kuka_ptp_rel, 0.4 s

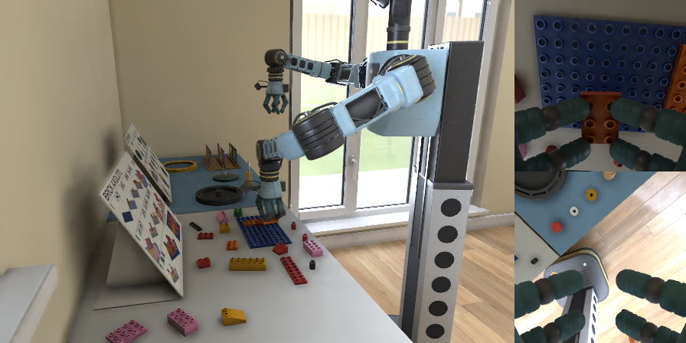R joints 84 75 -71 112 -87 103 -33, 421 -340 317, 0 0 -100, -34 -94 0, 22, tips 19 -19 109, 19 19 109, -19 20 109, -19 -20 109. L joints 65 34 -96 99 -114 74 3, 415 105 51, 0 0 -100, 39 -92 0, 14, tips 19 15 108, 19 -15 109, -19 -15 109, -19 15 109. Torso joints 714. Base. Camera 336 1191 511, 10 -96 -27, -99 -10 -1

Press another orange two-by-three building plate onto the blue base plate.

R: GRIP(22.1)
L: PTP_REL {A1 -1.57, A2 -4.08, A3 -0.84, A4 -4.62, A5 -1.08, A6 -1.31, A7 -1.21}
L: GRIP(0.4)
